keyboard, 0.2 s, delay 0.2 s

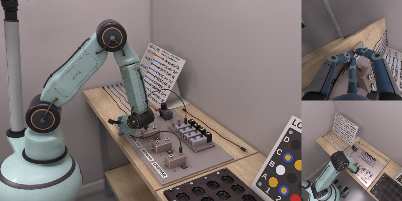R -150 737 1207, -43 61 66, 49 -46 74, 12, tips 0 -3 145, 17 10 146, -14 12 151. Camera 755, -1 44 90, 100 2 0

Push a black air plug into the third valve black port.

> x12
